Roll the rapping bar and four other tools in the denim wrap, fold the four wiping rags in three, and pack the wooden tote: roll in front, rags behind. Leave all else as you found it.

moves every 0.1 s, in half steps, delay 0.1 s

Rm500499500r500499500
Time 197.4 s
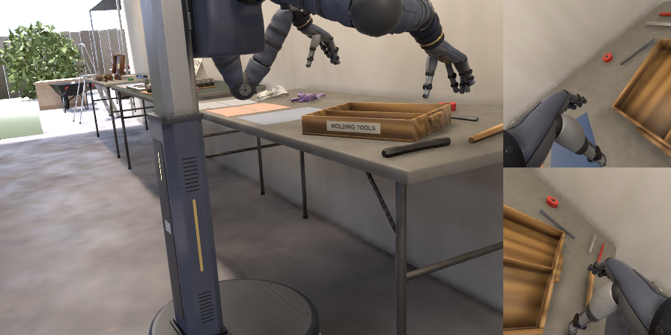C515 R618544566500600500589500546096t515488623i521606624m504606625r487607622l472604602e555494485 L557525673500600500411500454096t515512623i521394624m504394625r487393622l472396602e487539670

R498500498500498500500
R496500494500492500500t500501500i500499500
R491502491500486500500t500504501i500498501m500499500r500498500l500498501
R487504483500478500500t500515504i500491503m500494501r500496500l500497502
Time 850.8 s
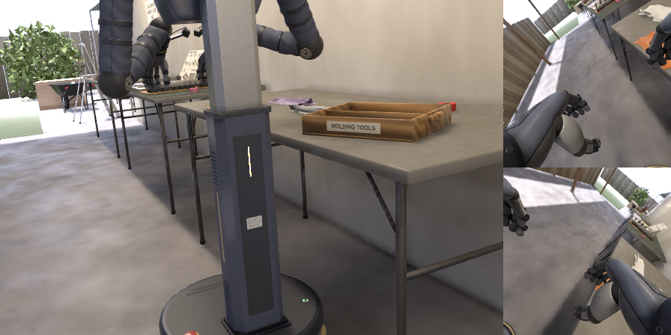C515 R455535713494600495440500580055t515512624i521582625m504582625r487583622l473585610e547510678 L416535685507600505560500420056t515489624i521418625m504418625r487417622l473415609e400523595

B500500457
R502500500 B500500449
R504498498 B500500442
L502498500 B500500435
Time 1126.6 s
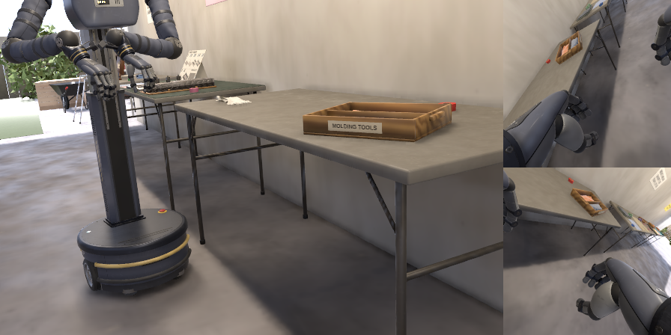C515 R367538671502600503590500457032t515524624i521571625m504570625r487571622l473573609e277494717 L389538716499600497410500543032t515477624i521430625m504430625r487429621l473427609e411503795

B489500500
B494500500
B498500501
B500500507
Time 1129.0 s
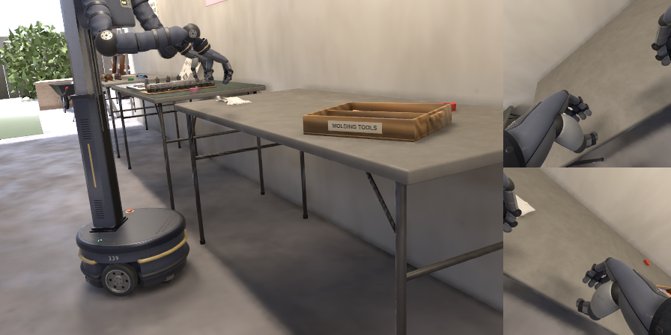C515 R464539752498600503590500543032t515524624i521571625m504570625r487571622l473573609e366494711 L442538798501600497410500456032t515477624i521430625m504430625r487429621l473427609e395503862

B500500577
B500500573
B500500569
B500500564
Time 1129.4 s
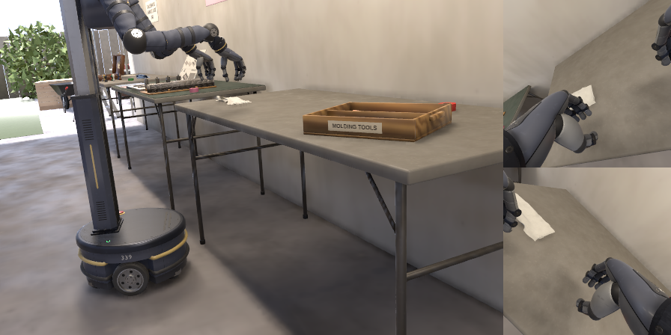C515 R475539784497600503578500562032t515524624i521571625m504570625r487571622l473573609e389494721 L443538823502600497422500437032t515477624i521430625m504430625r487429621l473427609e382503875

B500500558
R500500498 B500500552
L500500498 B500500546
B500500539
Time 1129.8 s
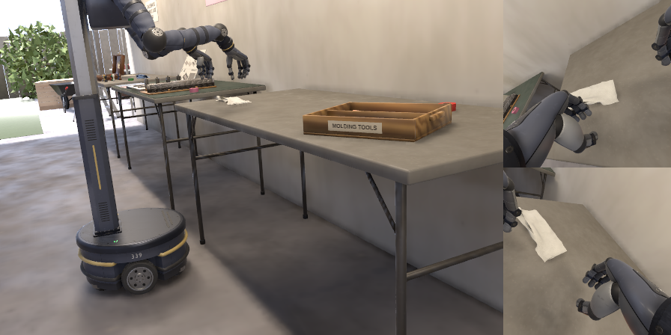C515 R478539808497600502567500575032t515524624i521571625m504570625r487571622l473573609e405494733 L440538841502600498434500425032t515477624i521430625m504430625r487429621l473427609e371503883

B500500532
R500498498 B500500524
B500500517
R500500496 L502500498500502500500 B500500509
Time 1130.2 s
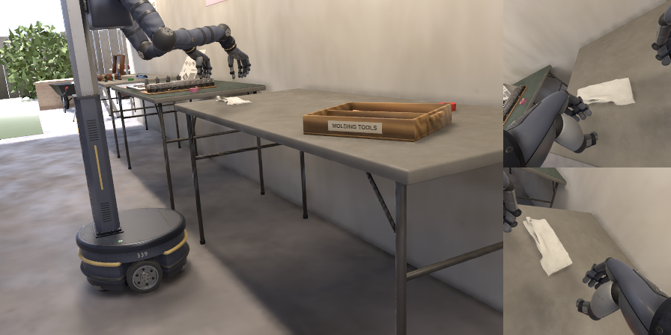C515 R478539821497600502560500580032t515524624i521571625m504570625r487571622l473573609e413494741 L438538851503600498441500420032t515477624i521430625m504430625r487429621l473427609e364503887

hold
hold
hold
hold
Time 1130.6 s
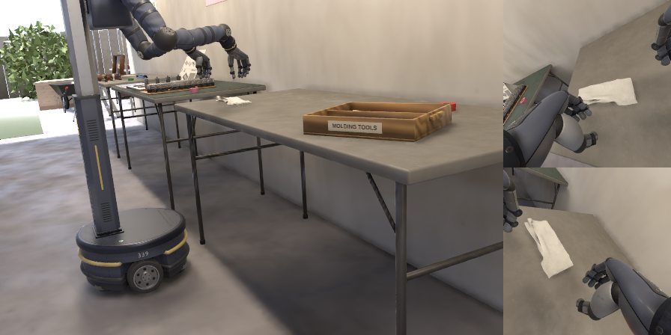C515 R478539822497600502559500581032t515524624i521571625m504570625r487571622l473573609e414494742 L438538852502600498441500419032t515477624i521430625m504430625r487429621l473427609e363503887

hold
R497504508500504500500 L501502510500504500500
R493508515502508498500r500499500l500499500 L504506524502508498500
R490514527504514496500i500499500 L509514545502514496500
R487518537504520496500i500501500 L512520561502520494500r500501500l500501500
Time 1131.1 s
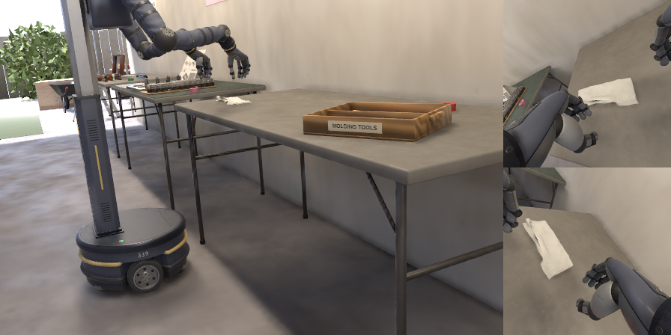C515 R478540823497600503561499579032t515524624i521571625m504570625r487571622l473573609e413495742 L438539854503600498438501421032t515477624i521430625m504430625r487429621l473427609e362503890

R483522547504524496500t500504500i500498500m500499500 L513526571504524494500t500496500i500502500m500501500
R480526550504526496500t500499500i500501500m500499500 L512528575504526494500t500499500i500501500
R479526548504526494500t500504500i500498500 L514526575504526494500t500497500i500502500m500501500e473482574
R479524544506526494500t500499500i500501500r500499500l500499500 L515522573504526494500t500501500i500501500e475476572
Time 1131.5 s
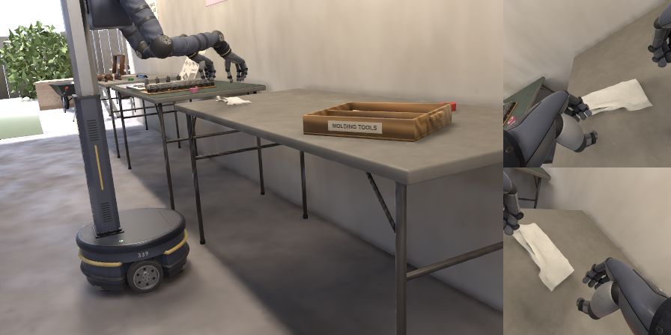C515 R475544832501600506573495568029t516525624i521570625m504569625r487570622l473573609e407501750 L441544868507600500426505433029t515475624i521431625m504430625r487430621l473428609e357501903

R479524544506526494500i500499500 L517524575504526494500i500499500
R479524546504526494500 L518526577504526494500i500499500
R479524546504524494500 L513526573502524494500
R481522541504522496500e467514547 L511522567502522494500r500501500l500501500
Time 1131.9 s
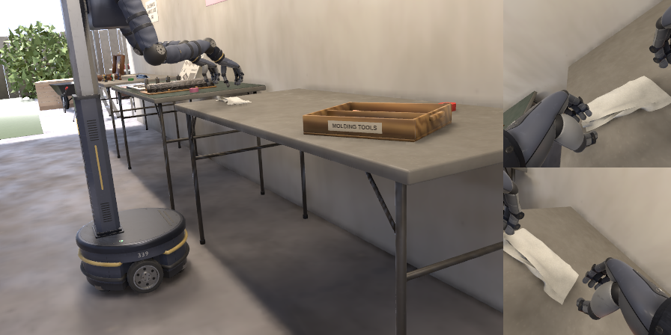C515 R471550842506599509585490552029t515525624i521569625m504569625r487570622l473572609e397508761 L445550884511599501415510449029t515475624i521431625m504431625r487430621l473428609e352496917

R484516531504518496500t500504500i500498500m500499500e484506529 L510516551502516494500
R489508521502512498500t500499500i500501500m500500501e495502516 L506510532502510496500
R495504510t499500500i500500501m500500501e499502508 L503504514
Ri500501500m500501500e500500502
